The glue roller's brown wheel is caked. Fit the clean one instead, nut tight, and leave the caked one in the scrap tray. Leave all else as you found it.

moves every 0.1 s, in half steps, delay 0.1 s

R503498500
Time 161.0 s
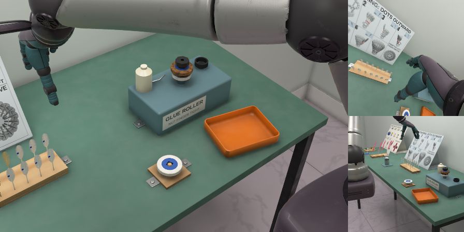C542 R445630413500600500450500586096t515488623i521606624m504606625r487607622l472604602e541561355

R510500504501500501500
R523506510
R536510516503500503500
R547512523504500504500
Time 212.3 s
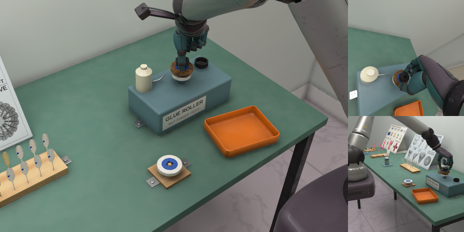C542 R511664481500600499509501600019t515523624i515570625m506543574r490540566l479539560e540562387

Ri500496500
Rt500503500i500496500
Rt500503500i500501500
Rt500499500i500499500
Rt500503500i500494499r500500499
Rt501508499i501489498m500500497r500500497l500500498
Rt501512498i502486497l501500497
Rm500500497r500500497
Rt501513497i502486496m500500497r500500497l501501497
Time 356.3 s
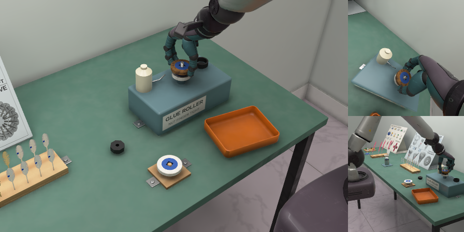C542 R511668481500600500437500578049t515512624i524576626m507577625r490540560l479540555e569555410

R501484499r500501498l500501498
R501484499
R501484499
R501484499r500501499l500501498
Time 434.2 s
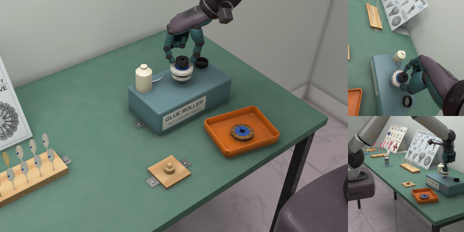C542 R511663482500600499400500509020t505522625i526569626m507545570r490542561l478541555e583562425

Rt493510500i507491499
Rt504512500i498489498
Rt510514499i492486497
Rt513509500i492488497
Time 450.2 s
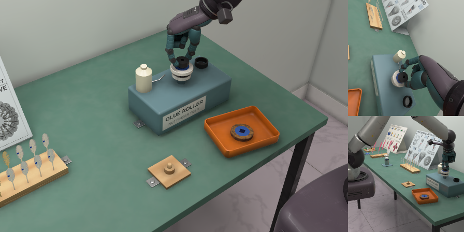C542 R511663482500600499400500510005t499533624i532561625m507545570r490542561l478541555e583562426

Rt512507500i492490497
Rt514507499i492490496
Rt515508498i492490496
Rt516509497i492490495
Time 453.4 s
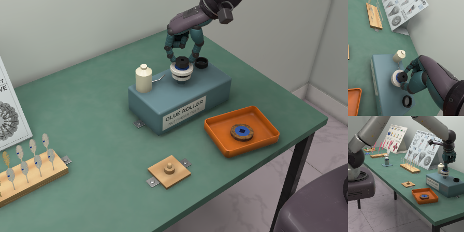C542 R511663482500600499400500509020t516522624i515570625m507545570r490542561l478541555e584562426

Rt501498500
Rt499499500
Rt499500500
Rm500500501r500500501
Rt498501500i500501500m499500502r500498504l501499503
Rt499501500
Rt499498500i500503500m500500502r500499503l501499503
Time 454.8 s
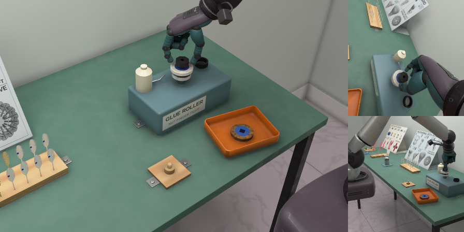C542 R511664482500600499400500510025t515519625i515575625m507544574r490540566l479539559e583562426

hold
R501500499
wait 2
R501500499
hold
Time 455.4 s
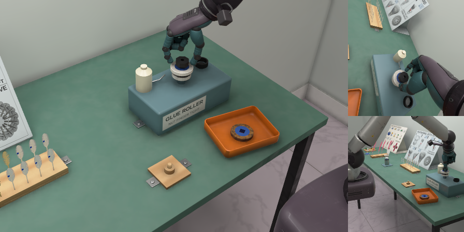C542 R511664482500600499400500510025t515519625i515575625m507544574r490540566l479539559e583562426

R501502499
hold
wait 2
R503496500
hold
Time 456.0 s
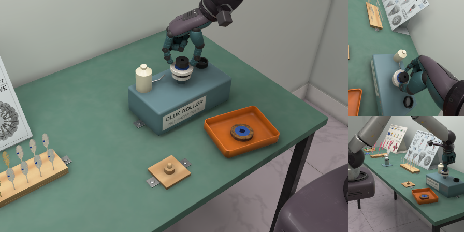C542 R511665482500600499400500510025t515519625i515575625m507544574r490540566l479539559e583563426

R503494500
R501494499
R501492499
hold
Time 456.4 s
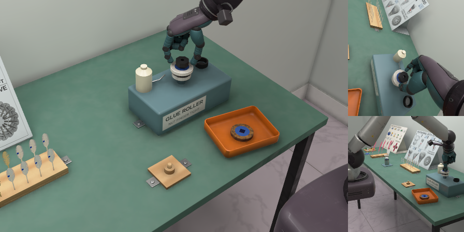C542 R511664482500600499400500510025t515519625i515575625m507544574r490540566l479539559e583562426

hold
hold
R501498499t500506500i500495500
hold
Ri500495500
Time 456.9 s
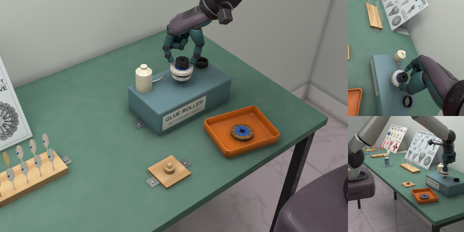C542 R511664482500600499400500510020t515523625i515572625m507544574r490540566l479539559e583562426

Rt500500499i500495500
R501498499i500495500
Ri500495500
Rt500505500i501496499
Rt501510499i502492498m500500497r500500498l500500498
Rt501515497i502488496r500500497
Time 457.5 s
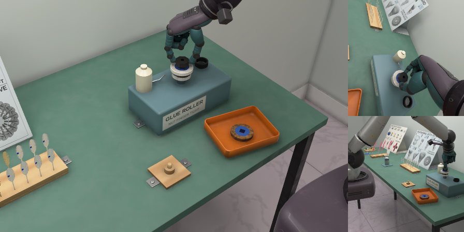C542 R511663482500600499400500510017t515523624i515568625m507544574r490540565l479539559e583562426

Rm500500497l500500497
Rt501514497i501487497m500500497r500500497
Rm500500497r500500497l501501498
Rm500500497l501501498
Rm500500497r500500497l500501498
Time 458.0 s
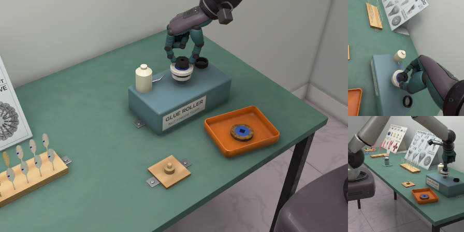C542 R511663482500600499400500510016t515525624i515567625m507544569r490540561l479540555e583562426

hold
Rm500500497r500501497l500500498
hold
Rm500500497r500501498l500501498
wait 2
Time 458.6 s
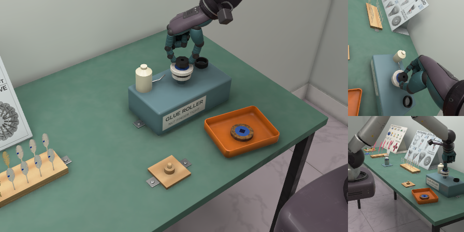C542 R511663482500600499400500510016t515525624i515567626m507544563r490541557l478542551e583562426

Rm500501499r499501499
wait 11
R501498499500506500500
R501498499500518500500
R501498499500530500500
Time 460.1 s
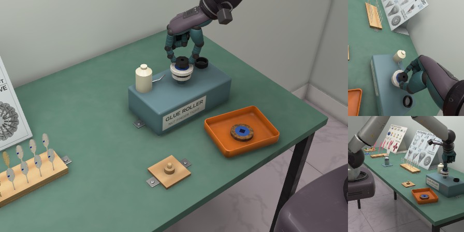C542 R511663482500600499401500513017t515524624i515567625m507545563r490542556l478542551e583561425

R501498499501536501500
R503498500501540501500
R503498500500540500500
R503498500501534499500t506514497r500501499
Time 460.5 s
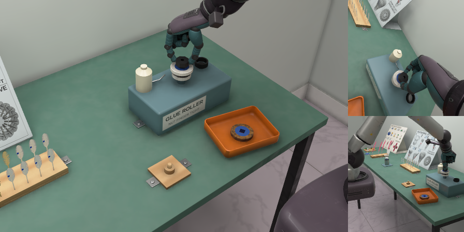C542 R511663481500600499406500535016t511525624i516567626m507545563r490542556l478542551e581558420

R503498500501526499500
R503498500500520500500t510514497
R503498500500496500500
hold
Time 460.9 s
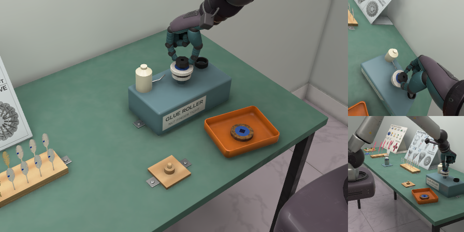C542 R511663482500600500411500545016t512525624i515567626m507545563r490543556l478542551e579557418

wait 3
R501498499t505509498i501492498
Rt501502500i500498500
Rt500498500i500502500
Rt500496500i500504500
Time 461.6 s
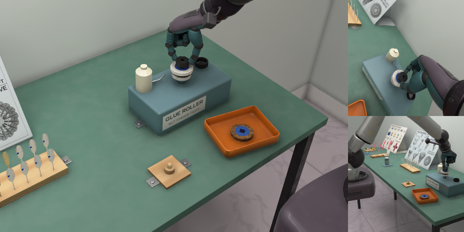C542 R511663482500600500409500541018t512524624i515568626m507545563r490543556l478542551e580558419

Rt500496500i500504500
hold
Rt501499500i500502500m500499504r500499504l500499502
Rt502500500m500499506l501498505
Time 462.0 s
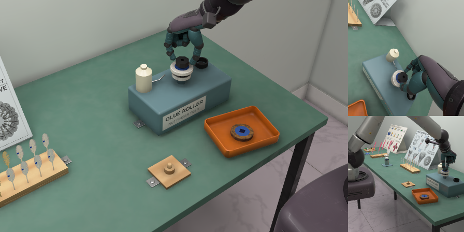C542 R511663482500600500409500541023t512520624i515572626m507545563r490543556l478541552e580557419

Rm500500506r500498507l500499504
Rt502500500m499500506
Rm499500505r500501503l500500502
Rm500499504r500500502
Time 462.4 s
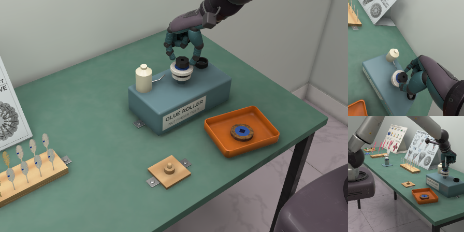C542 R511663482500600500409500541023t515520624i515573626m506544572r490541563l478540556e580557419

Rm500500502r500500502l500500502
Rm500500502l500500502
Rm500500501r500500502
Rr500499501
Rl501499501
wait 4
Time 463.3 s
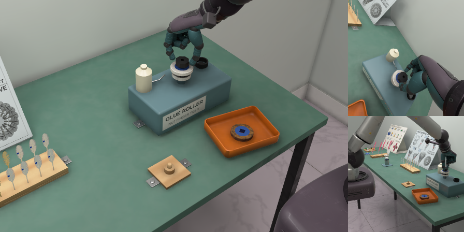C542 R511663482500600500409500541023t515520624i515573626m506543574r490540566l479539559e580557419

R501498499500498500500
R503498497500496500500
hold
R501500496
R500500497
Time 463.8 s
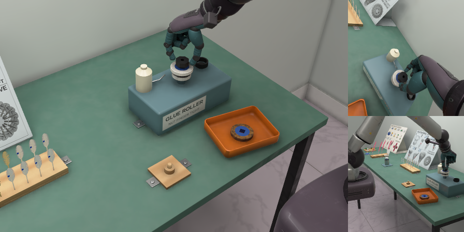C542 R511663482500600499408500539023t515520624i515573626m506543574r490540566l479539559e580558419

hold
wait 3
Rt500505500i500494500
hold
Ri500494500
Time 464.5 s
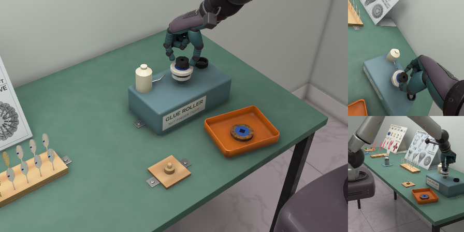C542 R511663482500600499408500539020t515522624i515570626m506543574r490540566l479539559e580558419

Rt500501500i500497499
Rt501505499i501493498m500500499r500500499
Rt501510498i502488497m500500497r500500497l500500498
Rt501513497i502486496
Rm500500497r500500497l501500497
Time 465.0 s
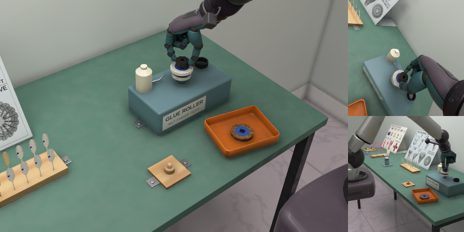C542 R511663482500600500408500539017t515524624i516567625m506543571r490540563l479539558e580558419

Rt501513497m500500497r500500497
Rm500500497l501501498
Rm500500497r500500497l500500498
hold
Rm500500497r500501497l500500498
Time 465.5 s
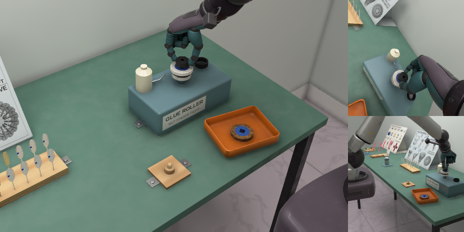C542 R511664482500600500408500539017t515524624i515567625m507543567r490540560l479539555e580558419

hold
Rm500500497r500501498l500501498
hold
hold
Rm500501499r500501499l500501499
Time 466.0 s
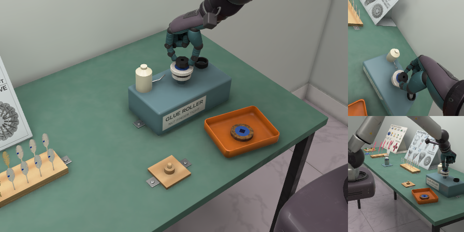C542 R511664482500600499408500539017t515524624i515567625m507544563r490541557l478541552e580558419

hold
hold
Rm500501499r499501499l500501499
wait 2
R501498499501502501500
R501498499500510500500
R501498499500520500500
R501498499500526500500
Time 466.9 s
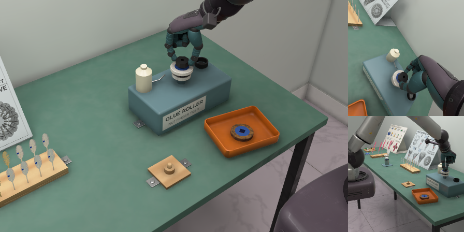C542 R511664482500600500409500542017t514524624i515567625m507545562r490542556l478542551e579557418

R501498499500528500500
R503498500500528500500
R503498500500526500500
R503498500501526501500t506513498r500501500
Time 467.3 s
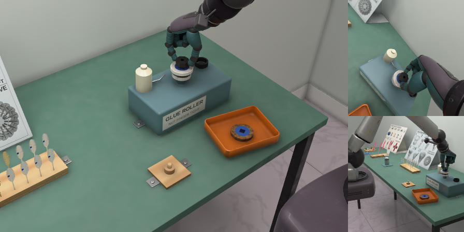C542 R511664482500600499417500556017t512524624i516567625m507545562r490542556l478542551e575555414

R503498500503528500500
R503498500501526499500
R503498500500520500500
R501498499500514500500t508513497i500488497
